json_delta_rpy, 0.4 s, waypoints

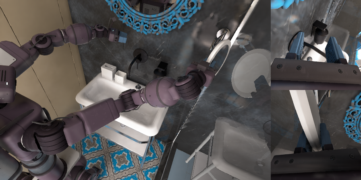R 544 -680 1513, 96 -27 6, 27 96 -9, 21. L 822 -148 1351, 43 -88 -20, -90 -44 0, 50. Camera -47 -605 1866, 64 25 -72, 43 -90 7

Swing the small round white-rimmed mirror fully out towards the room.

{"right": {"position": {"x": 1.4, "y": -6.1, "z": 0.1}, "rotation": {"roll": 0.3, "pitch": 0.0, "yaw": -0.5}, "grip": 0.00}, "left": {"position": {"x": 0.7, "y": 0.3, "z": -0.5}, "rotation": {"roll": 0.0, "pitch": 0.1, "yaw": 0.0}}}
